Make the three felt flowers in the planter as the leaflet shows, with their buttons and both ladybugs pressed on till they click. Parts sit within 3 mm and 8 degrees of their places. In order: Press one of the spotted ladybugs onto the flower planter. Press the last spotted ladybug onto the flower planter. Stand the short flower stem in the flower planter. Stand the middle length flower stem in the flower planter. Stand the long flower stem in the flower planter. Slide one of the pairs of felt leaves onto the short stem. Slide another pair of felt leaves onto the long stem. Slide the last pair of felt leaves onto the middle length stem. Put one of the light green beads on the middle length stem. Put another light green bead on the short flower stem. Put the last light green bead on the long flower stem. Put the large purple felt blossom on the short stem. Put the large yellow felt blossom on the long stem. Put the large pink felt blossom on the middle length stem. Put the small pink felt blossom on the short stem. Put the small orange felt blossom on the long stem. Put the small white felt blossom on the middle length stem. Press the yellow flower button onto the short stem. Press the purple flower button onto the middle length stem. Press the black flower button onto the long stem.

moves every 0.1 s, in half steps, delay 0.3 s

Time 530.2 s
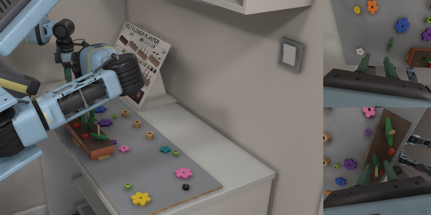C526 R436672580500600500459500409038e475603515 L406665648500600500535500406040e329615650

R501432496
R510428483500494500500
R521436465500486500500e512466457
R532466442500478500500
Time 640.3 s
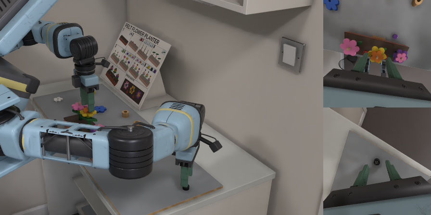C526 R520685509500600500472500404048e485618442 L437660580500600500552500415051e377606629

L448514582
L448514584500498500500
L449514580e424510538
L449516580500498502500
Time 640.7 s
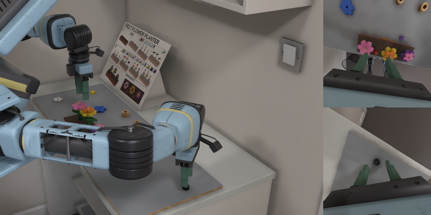C526 R520685509500600500472500404048e485618442 L429655592500600500553500415051e368604635

L450516582
L450518584502498500500
L452516584502496500500
L452514584e429512514
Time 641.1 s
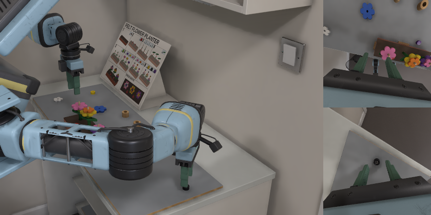C526 R520685509500600500472500404048e485619442 L418658610500600499554499416051e351607644

L452512586500498500500
L451514588500498500500
L454516586
L456514583502498500500
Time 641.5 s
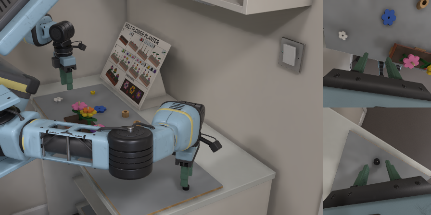C526 R520685509500600500472500404048e485618442 L408661628500600500555500417051e335611649

L456516583e452508499
L457522579500498500500
L460540569
L468558554500498500500
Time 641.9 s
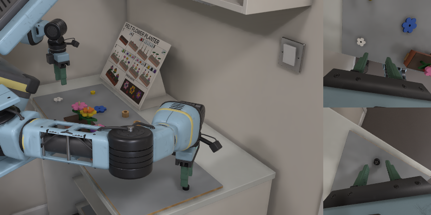C526 R520685509500600500472500404048e485618442 L397665647500600500556500417051e322614650

L482560530502498500500
L493552509
L498542502
L500534502
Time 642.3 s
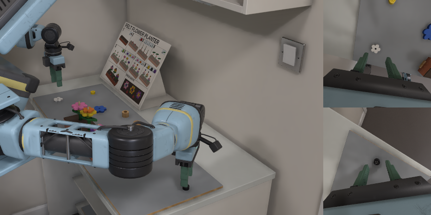C526 R520685509500600500472500404048e485618442 L390674661500600499557499418051e314618649

L500524500
L500518498
L500512498
L502510500
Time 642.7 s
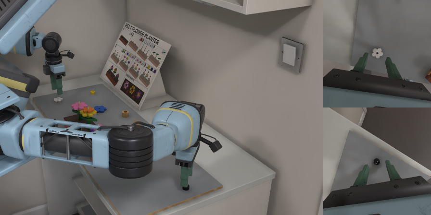C526 R520685509500600500472500404048e485618442 L389683661500600500558500418051e313622649

hold
hold
hold
L500506500
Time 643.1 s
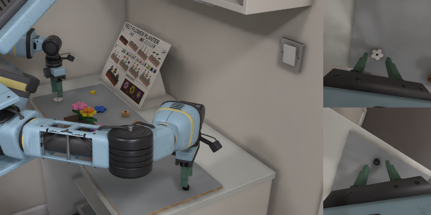C526 R520685509500600500472500404048e485618442 L389686661500600500558500418051e313623649

L500512498e500496500
L500518498
L500520500
L500520502
L500516500
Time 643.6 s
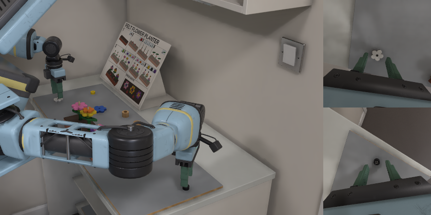C526 R520685509500600500472500404048e485618442 L389687661500600500558500418051e314623649

L500514498
L500510498
hold
hold
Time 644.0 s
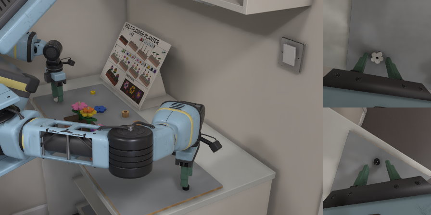C526 R520685509500600500472500404048e485618442 L389691661500600500558500418051e314624649

hold
L500500500500500500495
hold
L500500500500500500495
L500500500500500500495
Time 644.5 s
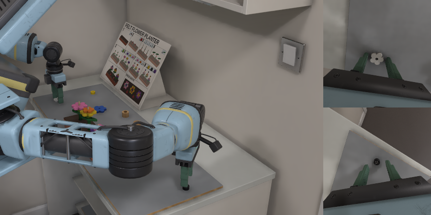C526 R520685509500600500472500404048e485618442 L389692661500600500558500418051e314624649

L500500500500500500495
L500500500500500500495
L500500500500500500495
hold
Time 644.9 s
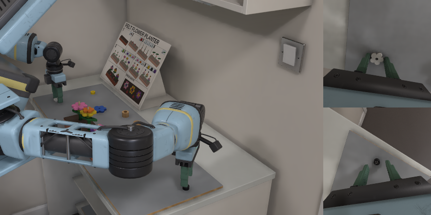C526 R520685509500600500472500404048e485618442 L389692661500600500558500418041e314624649

L500500500500500500495
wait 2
L500490500
L500478500
L502462500
L502450498
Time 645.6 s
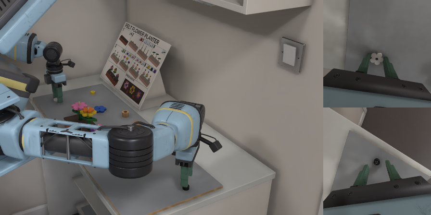C526 R520685509500600500472500404048e485618442 L389692661500600500558500418037e314624649

L498432498
L499418496
L506414483e508464501
L519420464
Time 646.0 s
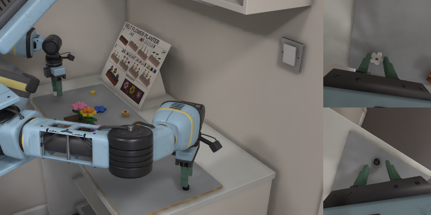C526 R520685509500600500472500404048e485618442 L390683661500600500558500418037e313622649

L530440446500502502500
L540460431
L545482423500504500500
L549490422e555486499
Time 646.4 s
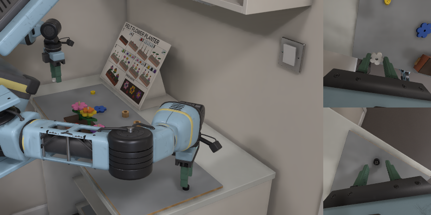C526 R520685509500600500472500404048e485619442 L392665655501600501558500418037e314616649

L549494420498502500500
L549492420498502500500
L549490420498504500500e564486493
L547488420
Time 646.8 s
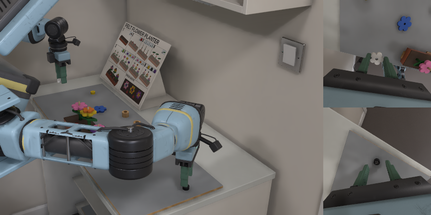C526 R520685509500600500472500404048e485618442 L402661639500600501556501417037e324612649

L547488420500502500500
L547492420500502500500e569484481
L545492421500502500500
L542492431500502500500
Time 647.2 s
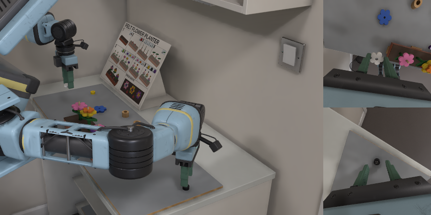C526 R520685509500600500472500404048e485618442 L413659621500600500554500416037e338609648

L534494442
L527502453498502500500
L519510468
L511518481
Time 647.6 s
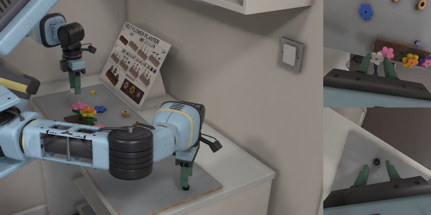C526 R520685509500600500472500404048e485619442 L422657605499600500553501415037e354606643

L503520490
L500516498e500500500
L500512500
L502508500
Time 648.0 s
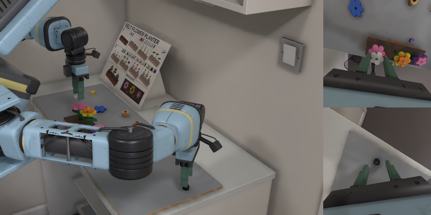C526 R520685509500600500472500404048e485619442 L426660599499600500552500415037e360607640

L500506500
hold
hold
hold
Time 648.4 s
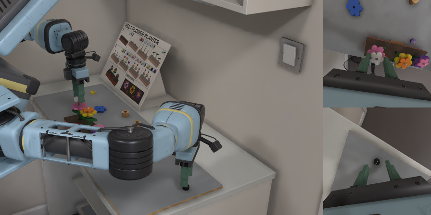C526 R520685509500600500472500404048e485619442 L426662599500600500552500415037e361608640

L500502500
L500504502
L498506502
hold
L498504500
L500506500
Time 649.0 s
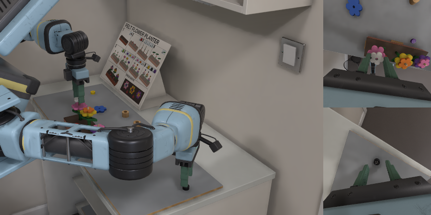C526 R520685509500600500472500404048e485619442 L426663599500600500552500415037e361608640

L500508500
L500506500
L500506500
L500504500
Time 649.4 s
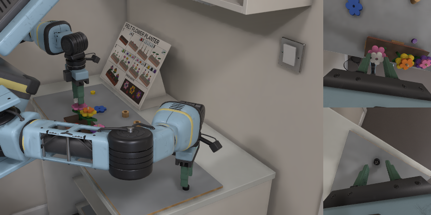C526 R520685509500600500472500404048e485619442 L425664599500600500552500415037e360609641

hold
hold
hold
L500506500
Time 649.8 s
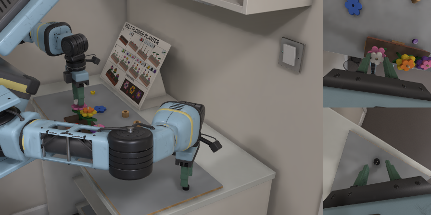C526 R520685509500600500472500404048e485619442 L425665599500600500552500415037e361609641

L500510500
L500510500
L502508500
L500508500
L500506500
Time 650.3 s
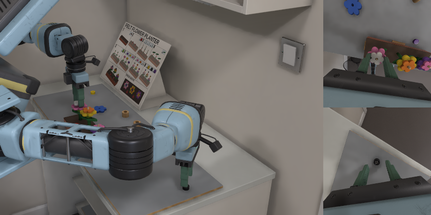C526 R520685509500600500472500404048e485619442 L425667599500600500552500415037e361610641

hold
hold
hold
L500504500500500500514
hold
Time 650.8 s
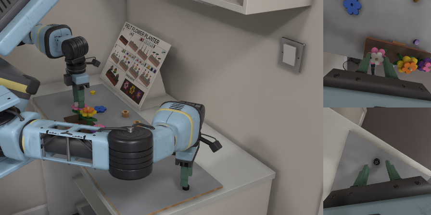C526 R520685509500600500472500404048e485619442 L425668599500600500552500415037e361611641

hold
hold
hold
hold
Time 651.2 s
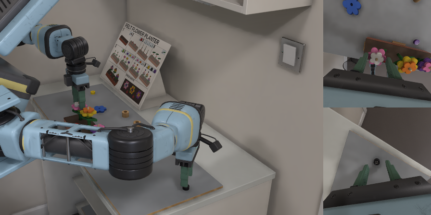C526 R520685509500600500472500404048e485619442 L425668599500600500552500415050e361611641

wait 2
L500486502
L500470502
L501452510500502500500
L501448524500506500500
L499468554500510500500
L497496580500514500500e466502515
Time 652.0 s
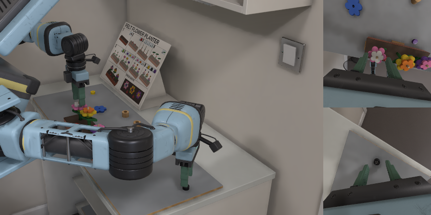C526 R520685509500600500472500404048e485619442 L425664599500600500552500415051e360609641

L497514593500516500500
L499518593502516500500
L499520593502516500500
L499518593500516500500
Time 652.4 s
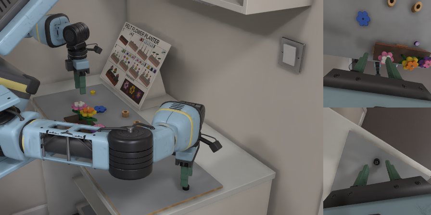C526 R520685509500600500472500404048e485618442 L425658612500600500545500411051e355608643

L497518594500516500500
L497516594502516498500e483508508
L497516593502516500500
L498514591500516500500
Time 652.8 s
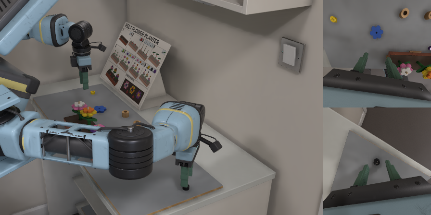C526 R520685509500600500472500404048e485618442 L425663633500600499533500406051e350612646

L500516591500516500500
L500516591502516498500
L500518589502516498500
L500522589500516500500e523508491
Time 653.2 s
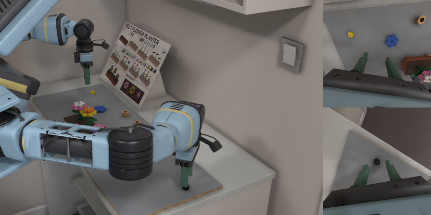C526 R520685509500600500472500404048e485619442 L424666653500600499522499402051e347614647

L499532581502514500500
L499544566502512500500
R500504500500500500500 L498554542502508500500
R500498500 L501546520
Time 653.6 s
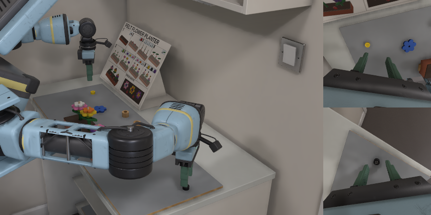C526 R520685509500600500472500404048e485618442 L424670673500600499510499401051e351617646

L501540506
L502530502
L502524500
L504518501
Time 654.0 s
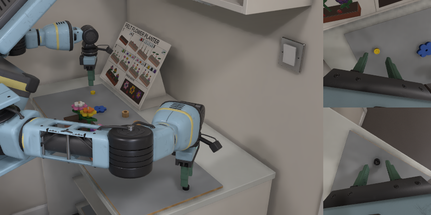C526 R520685509500600500472500404048e485618442 L423681681500600500505500400051e355622644

L502514498
L500508500
L498504500
hold
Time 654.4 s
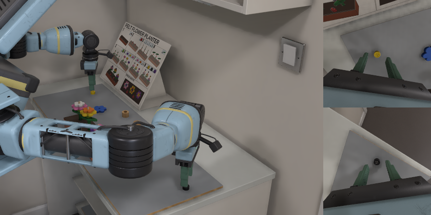C526 R520685509500600500472500404048e485618442 L424686681500600500505500400051e356625644

L500500500
hold
hold
L500506500500500500495
L500512500
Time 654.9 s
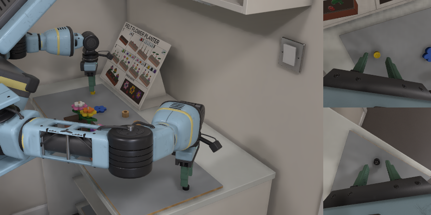C526 R520685509500600500472500404048e485618442 L424686681500600500505500400051e356625644

L500518500500500500495
L500520500500500500495
L500520500
L500516502500500500495
L500510502
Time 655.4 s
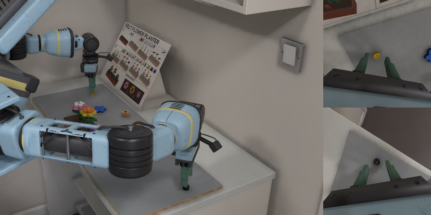C526 R520685509500600500472500404048e485618442 L424689681500600500505500400045e356627644

L500506502500500500496
L500504500
hold
hold
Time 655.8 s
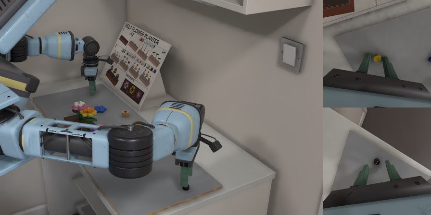C526 R520685509500600500472500404048e485618442 L424692681500600500505500400036e357628643

hold
L500500500500500500468
hold
hold
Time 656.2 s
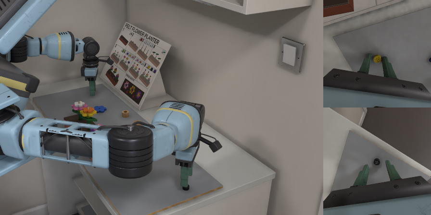C526 R520685509500600500472500404048e485618442 L424693681500600500505500400032e357629643

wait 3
L500490500
L500476500
L500458500
L500444500
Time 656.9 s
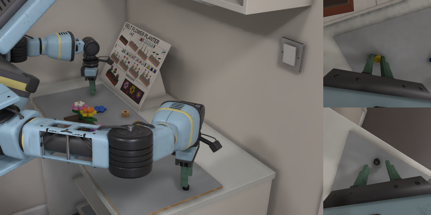C526 R520685509500600500472500404048e485618442 L424693681500600500505500400020e357629643

L500426500
L502410498
L503404490e502450498
L505408476498498500500
